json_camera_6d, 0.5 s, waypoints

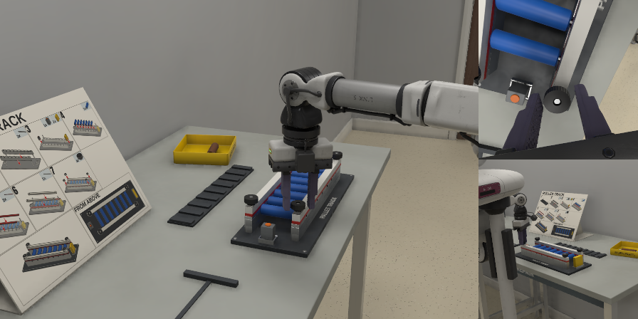R 113 82 1098, 1 94 34, 99 -5 13, 37. Base. Camera 1354, -1 -94 -34
{"arm": {"position": [0.113, 0.082, 1.098], "rotation": [-0.144, -0.331, 0.932, 0.989, -0.054, 0.134], "gripper": 0.037}, "base": [0.000, 0.000, 0.000]}

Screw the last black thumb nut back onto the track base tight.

{"arm": {"position": [0.113, 0.082, 1.097], "rotation": [-0.978, -0.061, 0.199, 0.208, -0.331, 0.920], "gripper": 0.037}, "base": [0.000, 0.000, 0.000]}
